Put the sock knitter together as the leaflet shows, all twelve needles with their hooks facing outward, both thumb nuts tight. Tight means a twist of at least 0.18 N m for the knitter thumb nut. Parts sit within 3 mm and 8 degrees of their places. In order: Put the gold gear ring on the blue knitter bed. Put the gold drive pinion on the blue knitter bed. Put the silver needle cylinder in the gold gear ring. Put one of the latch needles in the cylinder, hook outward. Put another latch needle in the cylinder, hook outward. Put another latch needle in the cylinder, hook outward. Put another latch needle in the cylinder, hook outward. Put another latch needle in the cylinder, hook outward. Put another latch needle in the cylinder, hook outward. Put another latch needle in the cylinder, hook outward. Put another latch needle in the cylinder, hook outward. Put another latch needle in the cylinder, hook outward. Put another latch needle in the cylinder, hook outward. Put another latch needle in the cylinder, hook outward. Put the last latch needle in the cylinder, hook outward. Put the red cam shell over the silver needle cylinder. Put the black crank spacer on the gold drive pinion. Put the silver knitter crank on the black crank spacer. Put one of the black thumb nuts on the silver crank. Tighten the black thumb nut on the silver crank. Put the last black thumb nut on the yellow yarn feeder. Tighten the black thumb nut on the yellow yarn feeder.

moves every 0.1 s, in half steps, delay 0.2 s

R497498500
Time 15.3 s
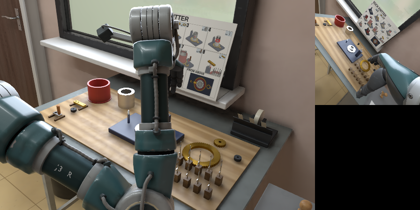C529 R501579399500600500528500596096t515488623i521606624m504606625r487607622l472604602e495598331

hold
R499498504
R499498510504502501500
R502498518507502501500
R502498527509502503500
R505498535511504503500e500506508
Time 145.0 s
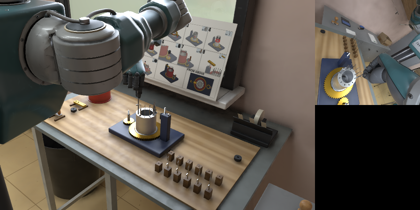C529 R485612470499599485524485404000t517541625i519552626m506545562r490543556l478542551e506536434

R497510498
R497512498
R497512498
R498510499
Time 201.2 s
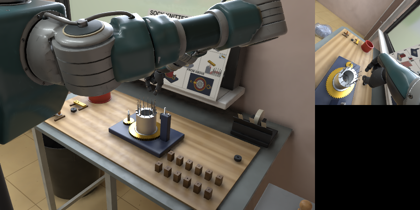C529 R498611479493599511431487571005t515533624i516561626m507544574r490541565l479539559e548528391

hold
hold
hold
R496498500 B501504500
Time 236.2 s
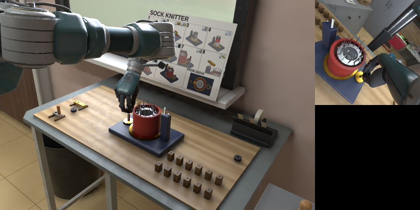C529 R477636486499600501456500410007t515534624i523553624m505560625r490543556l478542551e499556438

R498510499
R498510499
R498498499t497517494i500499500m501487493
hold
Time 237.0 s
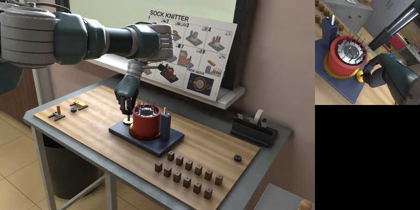C529 R477638486499600501456500410008t514533624i523552624m508560625r490543556l478542551e498557438

R498500496t500517494i500501500
R499500494499500502500
R499500497
R500500500t501517495m498484493
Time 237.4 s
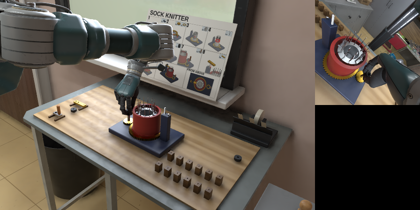C529 R477638486499600501456500410008t513533624i523552624m508561625r490543556l478542551e499557438

R499500502
R496500502
hold
R496502500t502517494m497485493
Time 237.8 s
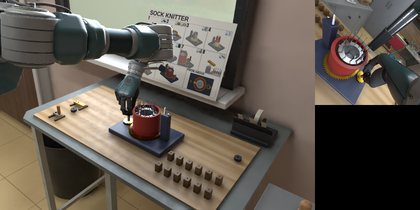C529 R477639486498600500456499410008t513533624i524553624m508561625r490543556l478542551e498557438

R495502497
Rm498484492
R498498496
R499498497i499498499
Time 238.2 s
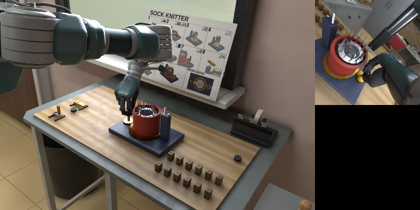C529 R477639486498600500456499410008t515534624i524554625m506561625r490543556l478542551e498558439

hold
hold
R498508499
R498516499
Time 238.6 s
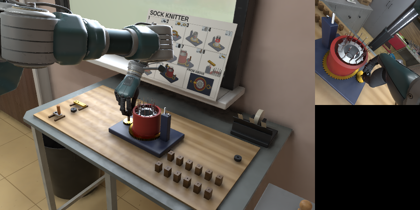C529 R477639486498600500456499410008t516534624i524554624m507560625r490543556l478542551e498557438

R498522499
R498522499
R498522499
R498522499
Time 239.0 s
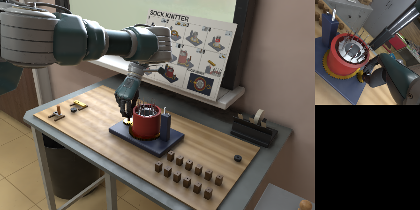C529 R477642486498600500456499410008t516534624i523554624m507560625r490543556l478542551e497559439

hold
hold
hold
hold
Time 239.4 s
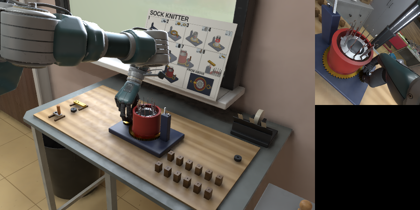C529 R477646486498600500456499410008t516534624i523554624m507560625r490543556l478542551e496561439

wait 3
Rt499515495i500499500m498487494
Rt499507498m499494497
R498498499t500499500i500501500m501500500
Rm501501500
Rt500498500i500502500m501501500
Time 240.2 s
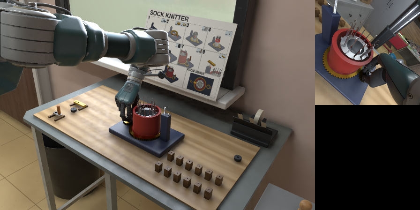C529 R477646486498600500456499410009t516533624i524554625m507561625r490543556l478542551e496561439

Rt500498500i500503500m500502500
Rt500496500i500505500m500503500
Rt500496500i500510501m499505500r500498504l500498504
Rm499503500r500499503l500499503
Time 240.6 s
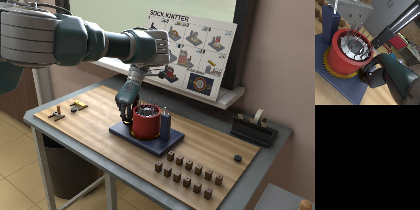C529 R477646486498600500456499410014t515531624i523556624m508563625r490543556l478542551e496561439

Rt500499500m499501500r500498507l501498506
R497494498r500500504l501499503
R497474498i500501500r500500504l500500502
R497450498r500500502l500500502
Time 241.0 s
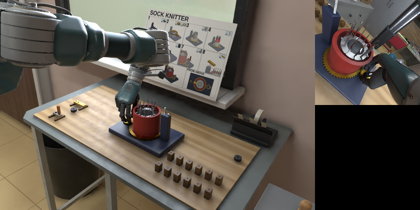C529 R477646486498600500456499410024t515527624i524565625m507567625r490541561l478540555e496561439

R497430501r500500502
R493422500500496500500r500500502
R476428504500478500500r500500502l501500502
R456442506500456500500r500499501
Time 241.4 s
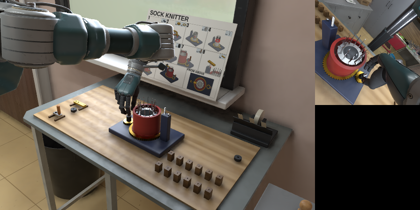C529 R477635486498600500456500410024t515527624i524566625m507566625r490541564l478539558e499557438

R441468510500440500500r500499501
R434490511498432499500
R431504511498428499500
R434504511501426498500
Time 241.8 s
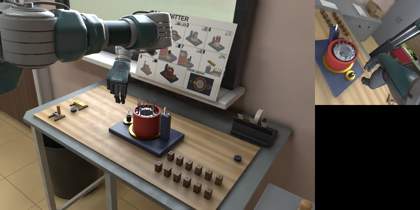C529 R468625488498600500487500401024t515527624i524566625m507566625r490541566l479539559e497550442

R434504511501426498500
R434502511501428498500
R433504512500428500500
R433504512500428500500
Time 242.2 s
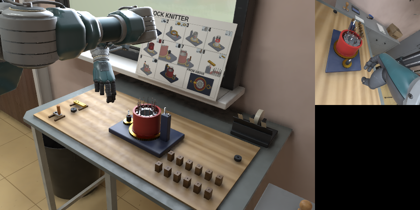C529 R455626490499600499539500408024t515527624i524566625m507566625r490540566l479539559e486549450

R433504512500428500500e447482528
R434504511501428498500e448486526
R434504511501428498500e463514514
R434504511500428500500e475538506
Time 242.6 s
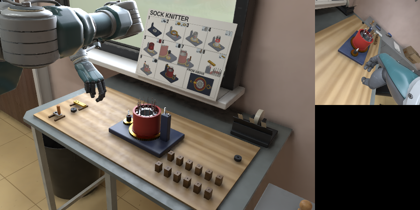C529 R442627493499600499579500439024t515527624i524566625m507566625r490540566l479539559e475546457

R436504512502428501500e484548499
R435506509502428501500e485550498
R435504509502428501500e486548496
R434504511502428501500e487546494
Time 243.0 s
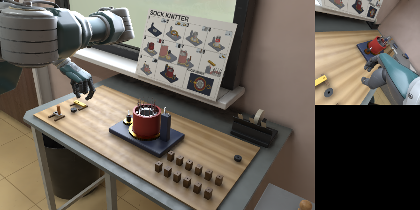C529 R429628496500600499599500487024t515527624i524566625m507566625r490540566l479539559e469551459

R434506511503428499500e491546492
R436506512503426499500e492546490
R436504512500426500500e497546486
R439504511500430500500e501544484
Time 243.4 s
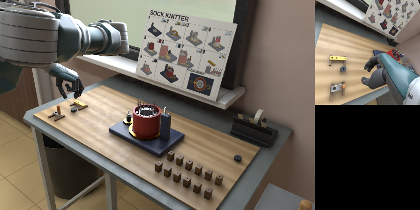C529 R416629498500600499593500538024t515527624i524566625m507566625r490540566l479539559e466561458

R443506509502436501500e501542484
R452504508502448501500e502536485
R473502505502470501500e504520490
Re503508495
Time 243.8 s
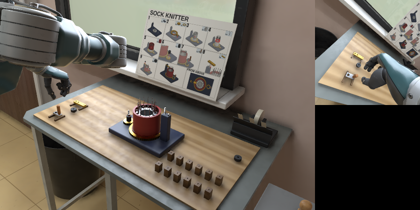C529 R404630500501600499565500576024t515527624i524566625m507566625r490540566l479539559e465570455

hold
hold
hold
hold
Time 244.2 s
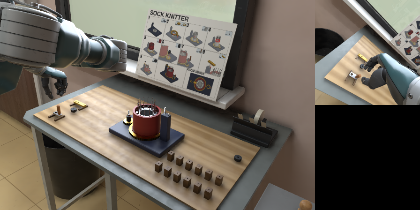C529 R402630501500600500558500581024t515527624i524566625m507566625r490540566l479539559e465573454

hold
R498502499
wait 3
R499520497t500497500i500503500m500503500e499522490
R499544497t500495500i500505500m500505500e497544479
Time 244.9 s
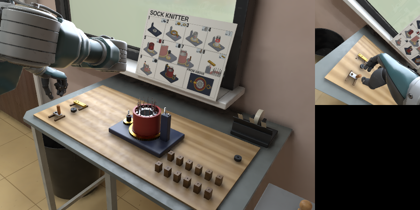C529 R402631501500600500558500581024t515527624i524566625m507566625r490540566l479539559e465573454

R499562497e494556472
R499564497e491558469
R499560497e491546473
R499550497e492530483
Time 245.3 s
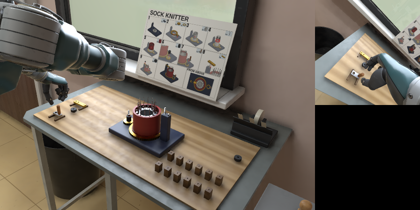C529 R402638501500600500558500581032t515523624i524570625m507570625r490540566l479539559e464580451

R498530499
hold
hold
hold
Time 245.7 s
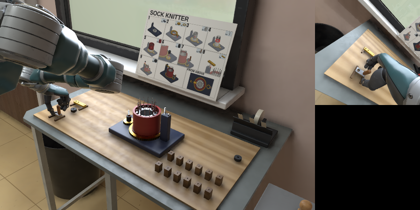C529 R402648501500600500558500581033t515523624i524571625m507571625r490540566l479539559e462587447

Rt500506500i500495500m500495500
R498500499
Ri500495500m500495500
Rt500504500i500495500m500495500
R498500499t500504500i500495500m500495500
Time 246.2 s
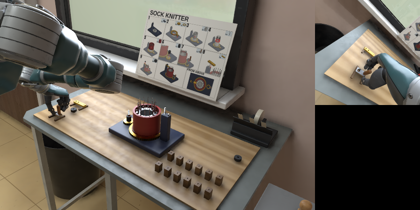C529 R402648501500600500558500581024t515527624i524567625m507567625r490540566l479539559e462587447

Rt500504500i500495500m500495500
Rt500504500i500494500m500495500
R498500499t500504500i500494500m500495500
Rt500504500i500494500m500495500
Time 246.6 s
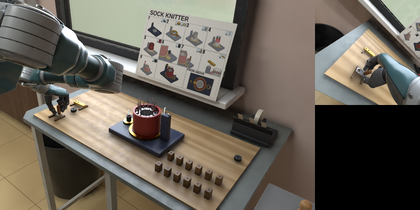C529 R402649501500600500558500581014t515532624i524561626m507561625r490540566l479539559e462587447

Rt500504500i500494500m500495500
Rt499500500i500494500m499500500
Rt500504499i499498499m499498499
Rt501510497i499497498m499495498r500500498l500500498
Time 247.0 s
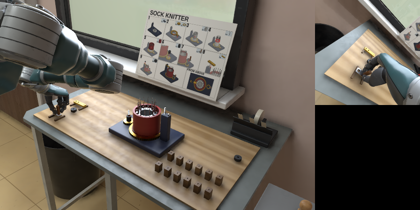C529 R402649501500600500558500581007t515534625i524555626m507557626r490540566l479539559e462587447

Rt501512496m500494497r500500497
Rl501500497
Ri499495498m500494497r500500497
Rm500493497r500500497l501501498
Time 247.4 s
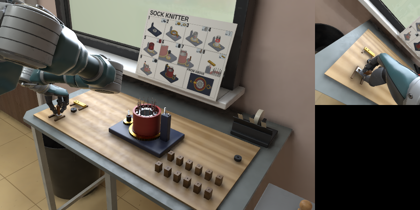C529 R402649501500600500558500581004t516537624i524554625m506557626r490540564l479539558e462587447

Rl500500498
Rr500500497l500500498
R500498500
R500482500r500501497l500501498
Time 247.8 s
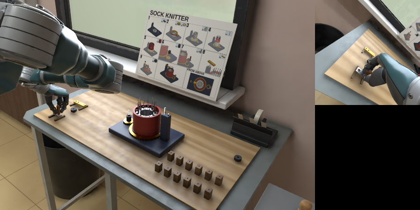C529 R402649501500600500558500581004t516536624i524553625m506557625r490540561l479540555e462587447

R501462498
R504446498500506500500
R510442495500514500500i499496499r500501498l500501498
R518452495500526500500
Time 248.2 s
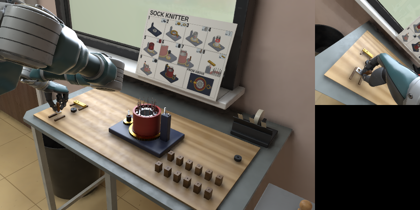C529 R402644501500600500558500581004t516536624i524553625m507557625r490541558l479541553e463585448

R525466494498534499500
R528482494498540499500t500511497m499492497r499501499e497488508
R529490495500540500500t500510497m499493497e500480512
R529494495500540500500t500511497e499478513
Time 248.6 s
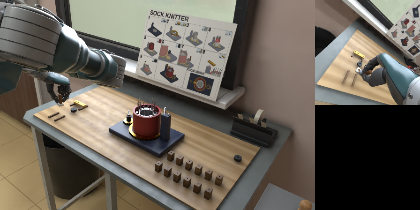C529 R406635500500600500573500568004t516536624i524553625m507557625r490542556l478542551e464583449

R529494495500540500500t500510497r500501500e500480512
R529494495498540499500e501482510
R529492495498540499500t500509497e498490506
R529494495500542500500e501490506
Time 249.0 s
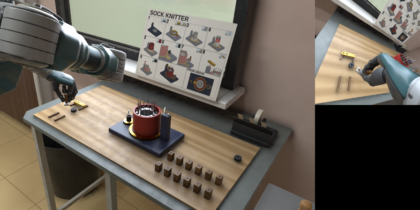C529 R413634499499600500589501545003t516537624i524553625m506557626r490543556l478542551e464579451

R530494493501542498500e503476511
R529494495501540498500e505464515
R529492495500540500500e504462517
R529494495500540500500t500511496i499496498m500493496e507470511
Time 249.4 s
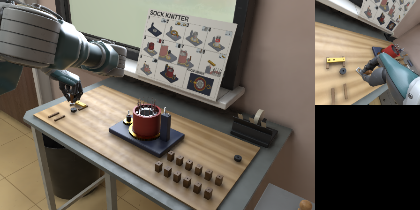C529 R419633498500600500599500517003t516537624i524553625m506557626r490543556l478542551e464576453

R531494496498540499500t500512496i498495498m500492496e508472510
R529494495498540499500t500513496e507476507
R529494495500540500500t499509497i499497499m500493497e508478505
R528494494500540500500e511482502
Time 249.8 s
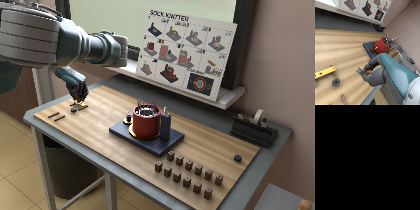C529 R425632498500600500599500488003t516537624i523553625m506557625r490543556l478542551e466569455

R529492495500540500500e514482500
R530492493499540502500e514486500
R530494493499540502500e513484501
R530494493500540500500e514472504
